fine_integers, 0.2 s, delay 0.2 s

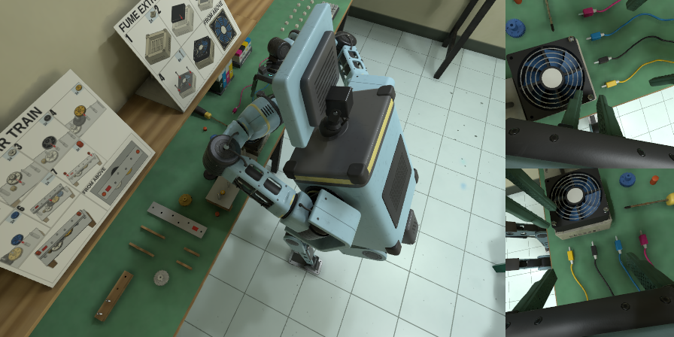R 451 -219 904, 1 50 -86, 100 0 1, 110. L 393 -109 900, 33 -19 -93, -50 -87 0, 24. Base. Camera 119 595 1892, 21 -43 -88, -90 -43 0
45103,-21912,90424,-19265,-19289,-5296,11000,39318,-10941,89967,28842,-7736,5638,2377,0,0,0

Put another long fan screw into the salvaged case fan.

45104,-21917,90413,-19267,-19290,-5294,11000,41983,-6155,92660,29221,-6690,5744,2377,1,-10,0
